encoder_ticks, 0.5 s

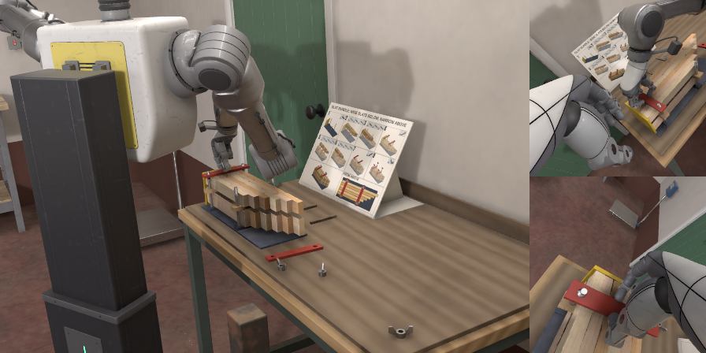R joints 42 -2 -32 75 -155 77 173, 576 168 136, -4 -12 -99, 60 79 -12, 10, tips 17 31 122, 20 67 123, 7 49 67, -11 47 60. L joints 86 95 -102 127 105 -28 -11, 521 340 314, -8 -7 -99, -66 75 0, 40, tips 14 -23 135, 24 -79 136, 6 -79 135, -11 -79 132. Torso joints 888. Base. Camera -906 -996 716, 79 54 -31, 54 -84 -8
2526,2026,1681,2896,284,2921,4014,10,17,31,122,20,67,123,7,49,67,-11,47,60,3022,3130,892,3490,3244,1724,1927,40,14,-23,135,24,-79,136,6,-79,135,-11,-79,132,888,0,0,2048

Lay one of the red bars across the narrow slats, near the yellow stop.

2525,2027,1677,2891,285,2914,4014,8,17,30,122,19,68,123,7,48,68,-11,47,60,3022,3130,892,3489,3244,1724,1926,40,14,-22,134,24,-79,136,6,-78,135,-11,-79,132,888,0,0,2048
